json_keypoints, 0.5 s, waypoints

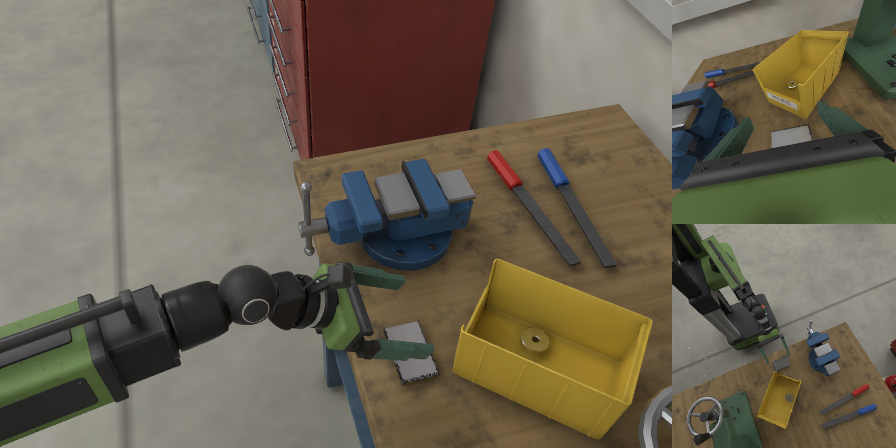R 158 -775 1002, 1 -85 -52, -100 -1 0, 110. Camera -307 -556 1776, 64 -16 -75, -25 -97 -1
{"arm": {"points": [156.6, -673.0, 1064.5, 222.8, -774.7, 1002.1, 92.9, -776.3, 1001.9]}}

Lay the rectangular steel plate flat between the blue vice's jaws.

{"arm": {"points": [158.5, -667.0, 1057.2, 223.8, -767.6, 992.2, 93.9, -768.1, 992.2]}}
